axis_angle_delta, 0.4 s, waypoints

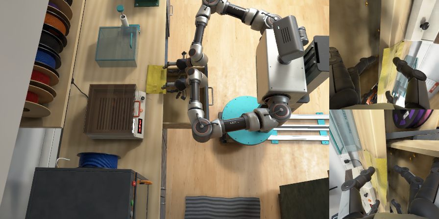R 650 -90 877, 86 6 -51, -51 -3 -86, 43, tips 0 -31 145, 23 103 129, 0 29 147, -23 103 129. L 644 55 883, 84 6 -54, 54 4 84, 41, tips 0 30 145, 23 -101 130, 0 -28 147, -23 -101 131. Base. Camera 502 708 2313, 9 -34 -94, -99 -9 -7

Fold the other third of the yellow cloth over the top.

right position: 2.1 0.2 -0.6; rotation: 0.18 -0.98 0.02 1.1; gripper: 4.2; thumb: 0.0 0.1 0.0; index: 0.0 -0.1 0.1; middle: 0.0 0.0 0.0; ring: 0.0 0.0 0.0
left position: 1.6 0.2 0.3; rotation: -0.65 0.76 -0.08 0.3; gripper: 3.0; thumb: 0.0 -0.4 0.0; index: 0.0 -0.1 -0.1; middle: 0.0 0.3 -0.1; ring: 0.0 -0.1 -0.1
base: 0.0 0.0 0.0
